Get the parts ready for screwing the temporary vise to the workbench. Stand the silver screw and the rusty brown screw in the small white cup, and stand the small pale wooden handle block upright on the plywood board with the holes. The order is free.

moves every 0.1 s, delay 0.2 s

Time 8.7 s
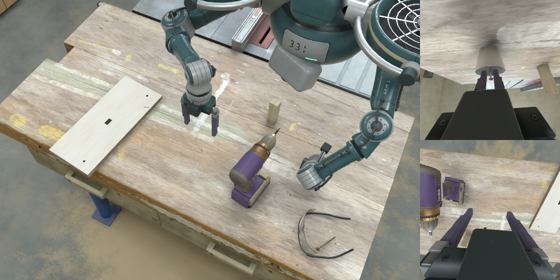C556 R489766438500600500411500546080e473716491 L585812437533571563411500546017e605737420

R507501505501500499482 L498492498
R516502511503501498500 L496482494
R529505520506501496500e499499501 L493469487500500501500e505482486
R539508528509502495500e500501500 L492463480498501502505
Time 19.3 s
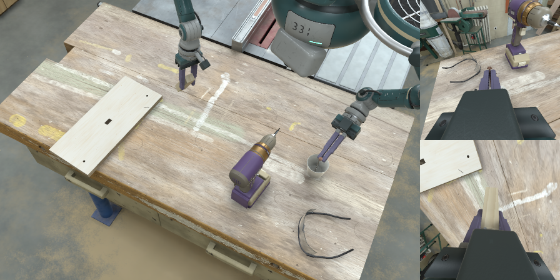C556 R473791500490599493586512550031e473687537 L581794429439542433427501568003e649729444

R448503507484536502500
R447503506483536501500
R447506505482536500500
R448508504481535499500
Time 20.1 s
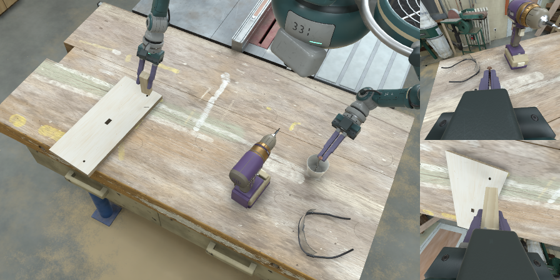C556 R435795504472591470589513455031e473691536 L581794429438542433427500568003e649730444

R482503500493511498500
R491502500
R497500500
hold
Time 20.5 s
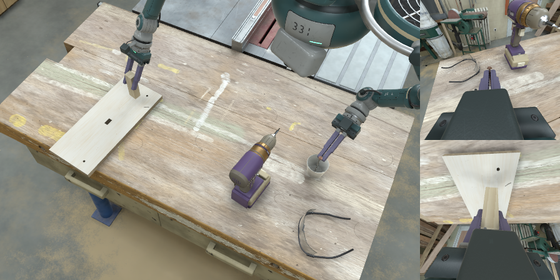C556 R424797505466587464575501433031e473698532 L581794429438542433427500568003e649730444

hold
hold
R500501500 L500502500
R500509501 L500510500
R500517501 L499520501
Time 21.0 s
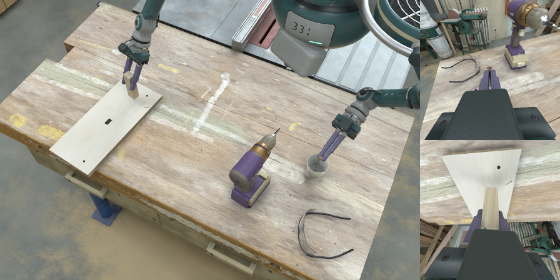C556 R423797505466587463574500433031e473698532 L581794429438542433427500568003e649730444

R500521500 L499531501
R499520499 L498537501
R500514499 L499535500
R500508500 L499528500
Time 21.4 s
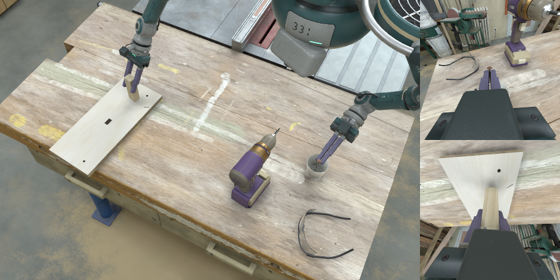C556 R423802505466587463574500433031e473704530 L581801429438541433427500568003e645733447

L500517501
R500502501500500500524 L500509501501499499514
hold
L501504503502500499500
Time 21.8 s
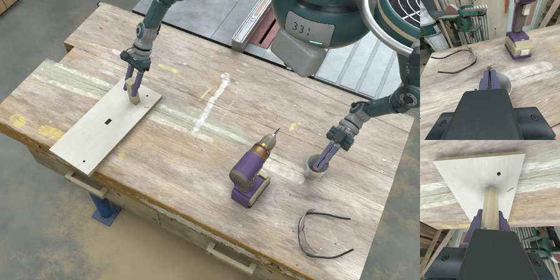C556 R423806505466587463574500433031e474708527 L581811429438540433427500568003e638738451

hold
hold
L502503502
hold
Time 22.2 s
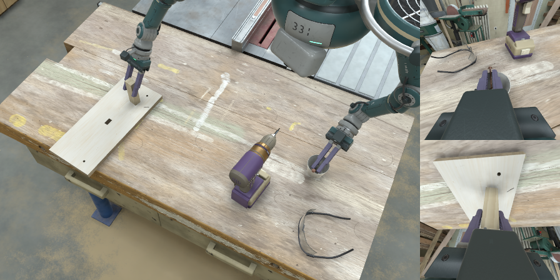C556 R423806505466587463574500433040e475708527 L580811429438540432426500567014e637738452

hold
hold
hold
R502493502 L503501504
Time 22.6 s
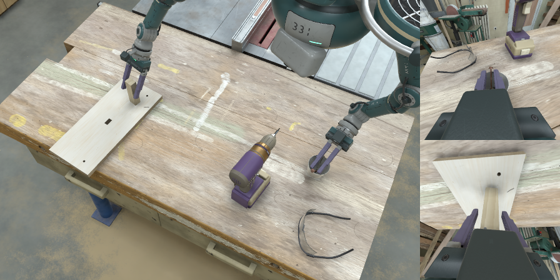C556 R423806505466587463574500433055e475709527 L580811429438540433426500568016e637738452

R503486503 L503498506
R505476507 L504493508
R507469508 L506487510
R509463510500500500500 L509476512
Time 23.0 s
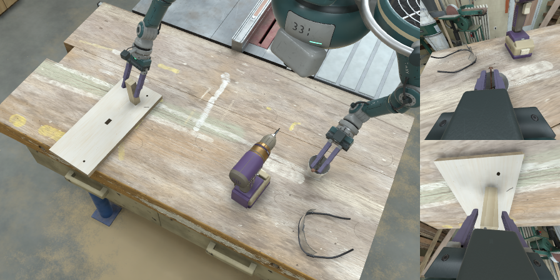C556 R423804505466587463574500432055e474705529 L581811429438541433426500568017e638738451

R508459510500500500525 L511467514500500500540
R508459507 L510460512500500500540e525482490
R506460503 L507458508500500500540e522481488
R505468499 L503464503499500501540
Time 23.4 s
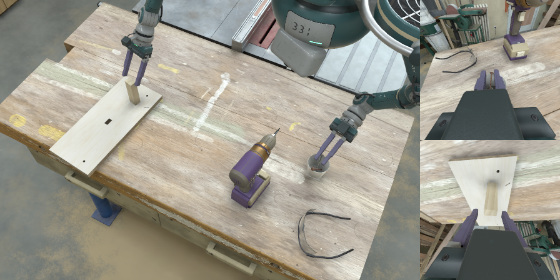C556 R426791509466587464574501432055e473691537 L583803434439542433426500568017e645734450

R502478499 L501474501499500501540
R501488499 L499486500499500501540
R500495499 L500494499500500500540
L500499499
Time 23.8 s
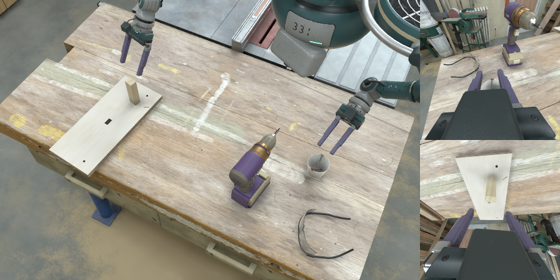C556 R427778509466587464574501432079e475679540 L585791436439542433426500568040e652728447

hold
hold
hold
hold
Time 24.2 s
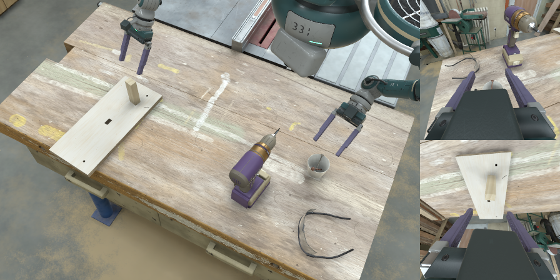C556 R427777509466587463574500432080e475678540 L585789436439542433426500568076e652728446

hold
hold
hold
hold
